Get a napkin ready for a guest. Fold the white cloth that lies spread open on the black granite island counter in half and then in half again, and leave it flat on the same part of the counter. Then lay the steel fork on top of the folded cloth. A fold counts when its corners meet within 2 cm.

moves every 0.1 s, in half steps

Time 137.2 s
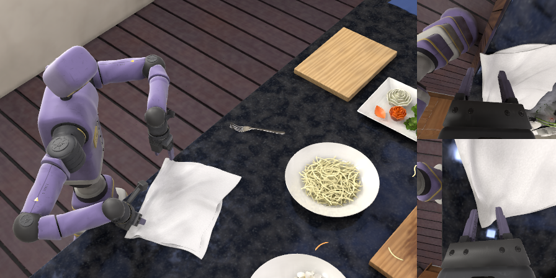C549 R425851477519590539587503450033e361803443 L441849537503600498589497455048e433802594

R580456527498538501500 L514456530501514502500
R589474533497548503497 L515474534501516502500
R591484534498554504507 L517484536501518502500
R589486535498554501500 L517488536500518500500
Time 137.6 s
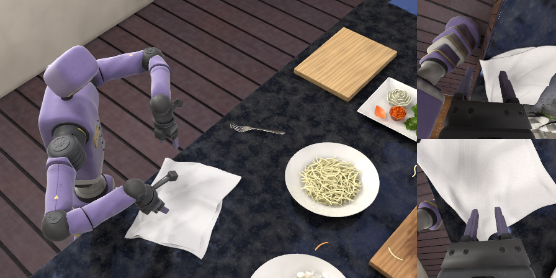C549 R445846483528592529563505422030e380800441 L445844544502600498582498444048e432798599

R587488537497554500500 L515488534502518499500
R587492540497554500500 L517488536503520500505
R587494540498554501500e607480541 L518486537501520502500
R587496542497554503497e601480556 L518484540501520502500
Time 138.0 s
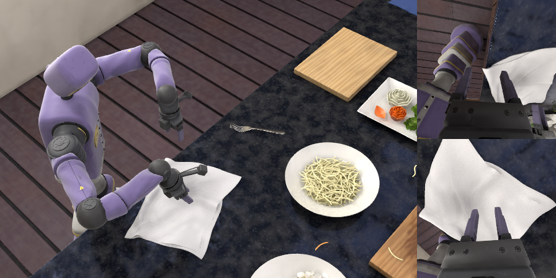C549 R465845491535593514526504404030e403796447 L450841552501600499573499432053e430797605

R587500545496554501507e600482571 L516484541501520502497
R585502549497554500500e595492580 L517486543500520500500
R583504553497552500500 L517486543500522500500
R577508553496550501500 L516486541501522502500
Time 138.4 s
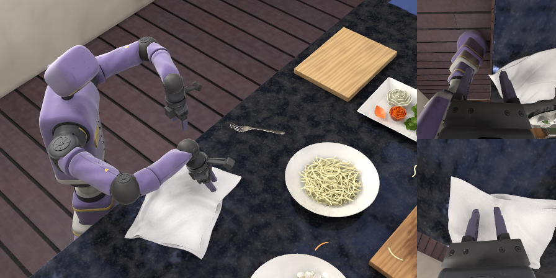C549 R485846502535594497487502401027e424794464 L454838561500600499560499420050e427796610

R568510550497546500500 L515486540503520500500
R557510547497540500497 L512490534502516499500
R543508537497532500500 L509492526500512500500
R531506529499524498500 L507494521501510502500
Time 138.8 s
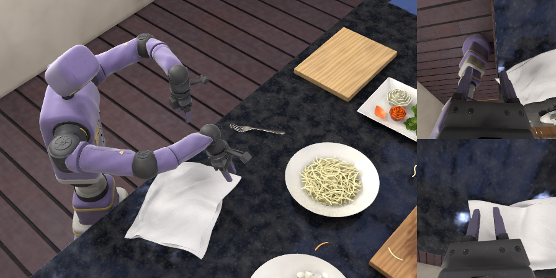C549 R497848511531594486460500409024e434797485 L458836569500600500550500414050e425795614

R516504516 L502496512
R501500504502504499500 L497498503500502500500
hold
R495498497 L497500497
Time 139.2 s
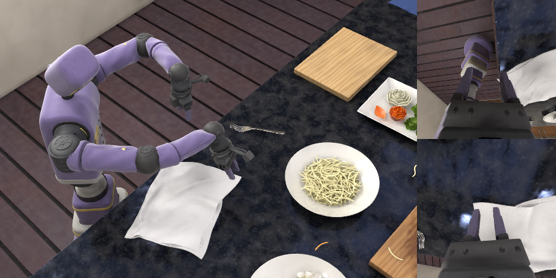C549 R499849513531594485456500410024e436798490 L458836569499600500549500413050e425795615

hold
hold
hold
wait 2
R492498496 L497498497
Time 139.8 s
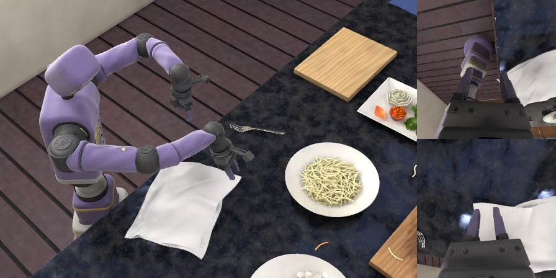C549 R499849513531594485456500410024e436798490 L458836569499600500549500413050e425795614

L496498495
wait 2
R494498499
R494500499
R498520501
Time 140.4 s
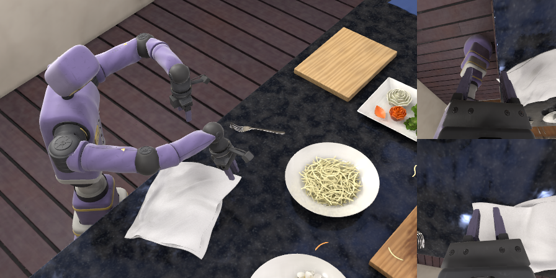C549 R498849512531594485456500410024e435797489 L458836569499600500549500413050e425795614

R502542506
R502548506
R500544503
R496536501
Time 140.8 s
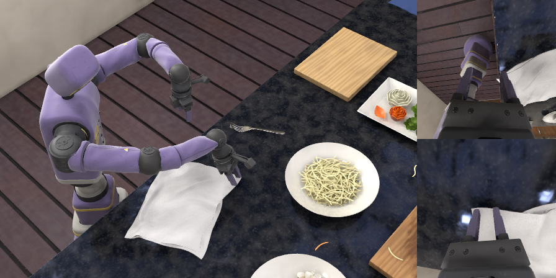C549 R500859513531594485456500410024e436803494 L458836569499600500549500413050e425795614

R494526499
R493514498
hold
R491504502
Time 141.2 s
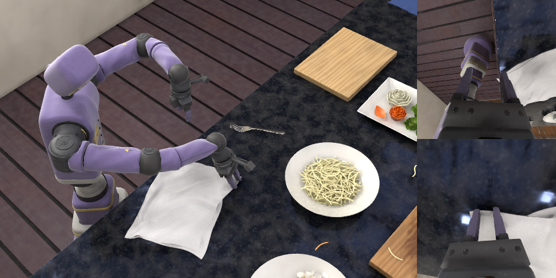C549 R500862514531594485456500410024e436805495 L458836569499600500549500413050e425795614

R488504505
R485504507
R485504510
R485504510
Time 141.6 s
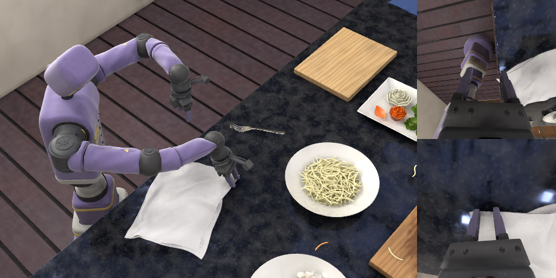C549 R498862515531594485456500410024e436805494 L458836569499600500549500413050e425795614

R485504510
R485504510
R486504509
hold
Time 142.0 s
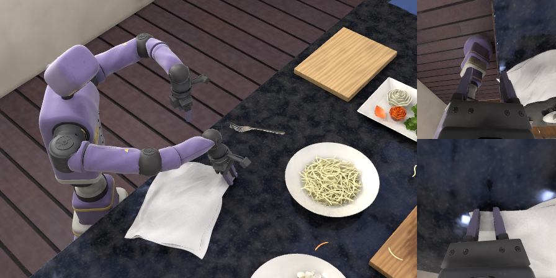C549 R497862517531594485456500410024e436805494 L458836569499600500549500413050e425795614

hold
R493504501
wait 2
R494500499
R493496501
R490494500
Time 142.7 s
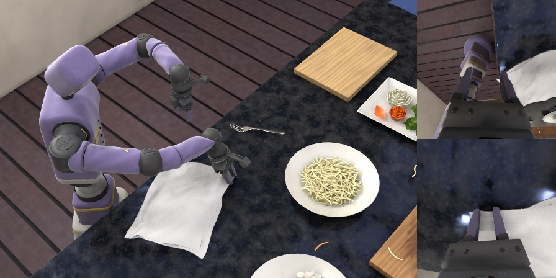C549 R496862518531594485456500410024e436804494 L458836569499600500549500413050e425795614

R488492502
R480494504
R469496507
R462498511
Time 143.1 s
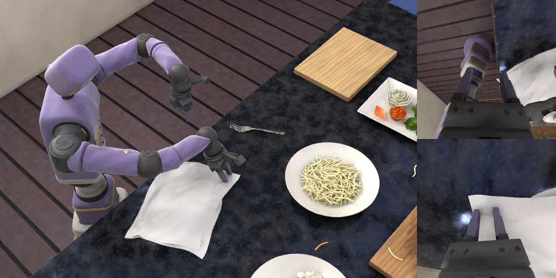C549 R492861520531594485456500410024e436803491 L458836569499600500549500413050e425795614

R459498513
R460498515
R460500515
R460500515
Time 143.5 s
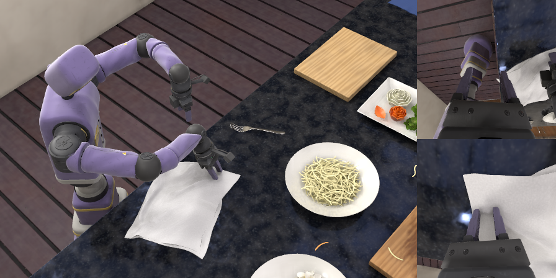C549 R484861523531594485456501410024e435802487 L458836569499600500549500413050e425795614

R462498511
R466498510e500492500
R471498509
R483500504
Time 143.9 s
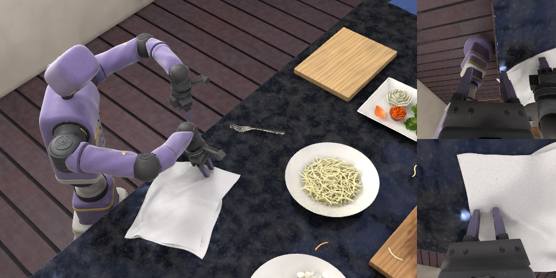C549 R477861525531594485456501410024e435800486 L458836569499600500549500413050e425795614

R493500501
hold
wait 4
R500498500
hold
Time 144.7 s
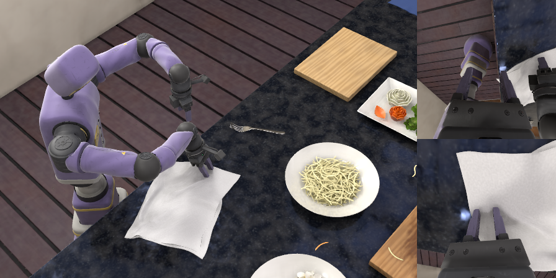C549 R477861525531594485456500410024e435800486 L458836569499600500549500413050e425795614

hold
hold
R496470498 L515500511
R497444497500496500497 L530500524
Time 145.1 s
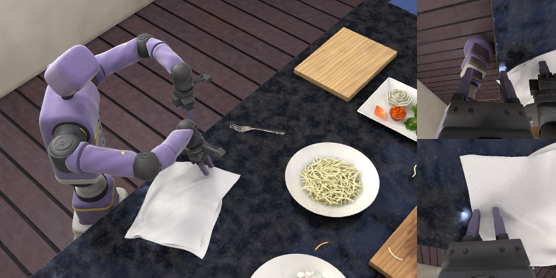C549 R477857525531594486457501410024e435799486 L461836571499600500549500413050e425795614

R505458496500486497507 L533498527
R512484495499474496505 L529498523e507494489
R515494496501468494500 L520498515
R515498493503466495506 L512498508
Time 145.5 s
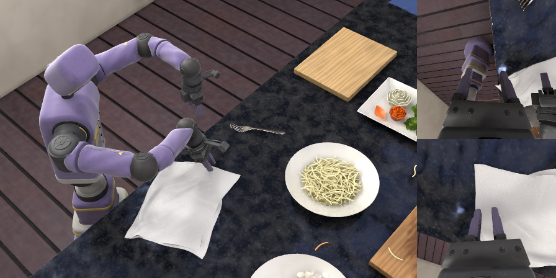C549 R481853525536593493476502403017e434796483 L467836575499600500549500413050e425794613

R513498494503466495500 L506500508
R513496494502466496500 L504498505
R513498494501466494500 L504498505
R513498494502468493497 L504498505
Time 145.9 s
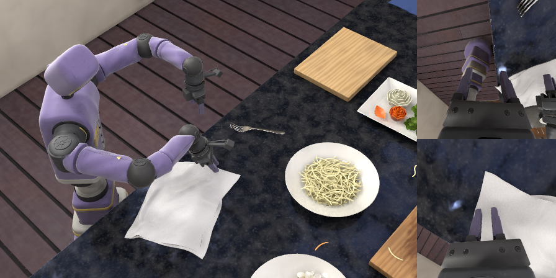C549 R484853524540592504502503400014e432797478 L469836577499600500549500413050e426794613

R515498496503468495500 L504500505
R515498496502466496500 L504500505
R512498495501466494500 L504498505
R512498495502466493496 L504498505
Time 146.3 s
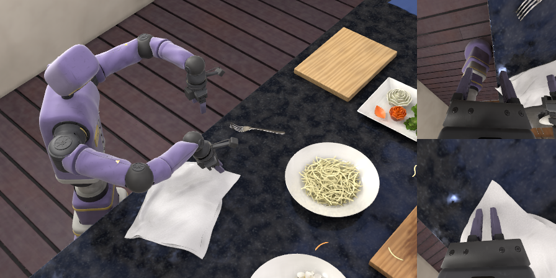C549 R488853523541590516528504404010e431798475 L470836578499600500549500413050e426794612

R512498495503466495500 L505498506
R512500495502466496500 L505500506
R512500495502466493500 L505500506
R512502495503468495500 L504498507
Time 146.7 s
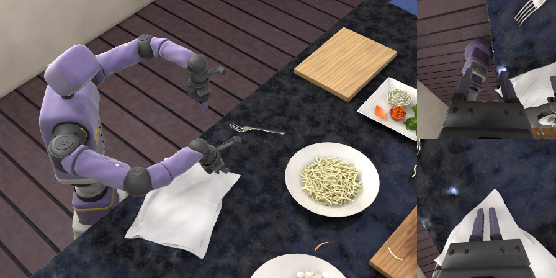C549 R492853522538588528552504415010e430800474 L472836579499600500549500413050e426794612

R510504497502468496500 L504498507
R510504497501466494503 L505498506
R510506497502466493503 L504500505
R509506495502466493497 L504500505
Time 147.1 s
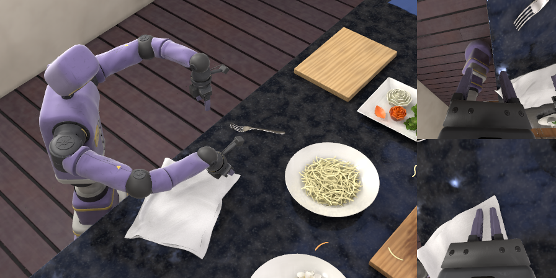C549 R495855521533586538572503431013e430804475 L474836580499600500549500413050e427794611

R509506495501468494500 L502498506
R509506495502470496500 L502498506
R506506498502472496500 L501498504
R503506497502478496500 L500500503
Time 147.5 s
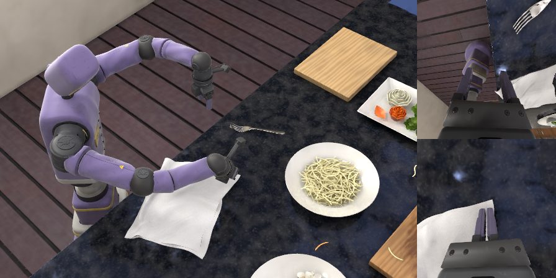C549 R498857520526585546586501449003e432807479 L475836581499600500549500413050e427794611

R499514498500488497500
R494522499499496498500
R494520499
R494514499
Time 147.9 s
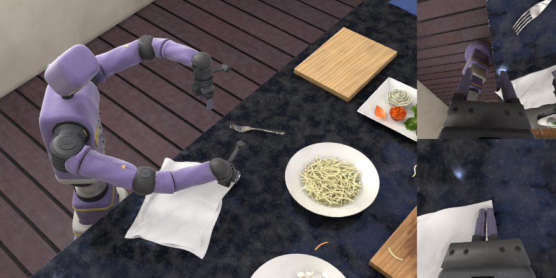C549 R498861519525585547588500452003e432810482 L476836582499600500549500413050e427794611

R494510499
R493506501
R493504501500500500497
hold
